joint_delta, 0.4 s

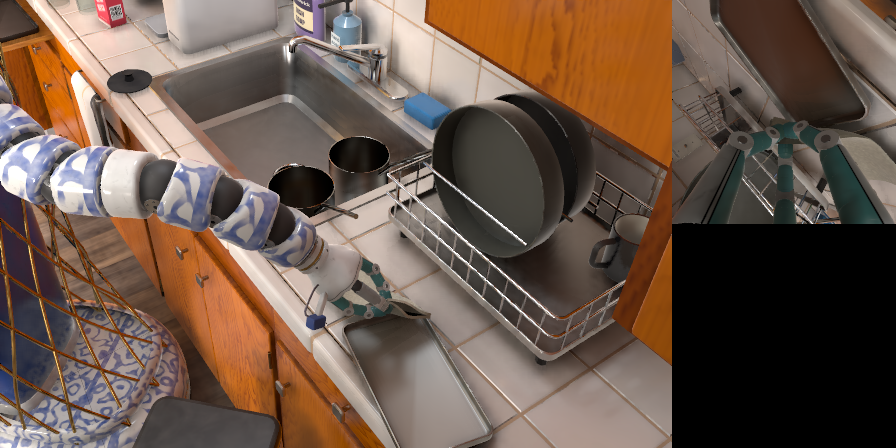R joints -16 6 24 17 56 -16 -142, 870 -303 85, 68 15 -72, -59 69 -42, 1, tips 0 -5 146, 7 2 146, -10 8 147. Torso joints 871. Camera 949 -1081 964, -14 73 -67, 98 19 0

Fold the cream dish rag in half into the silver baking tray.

R471537495450459494507522t500522486i474487480m527483479
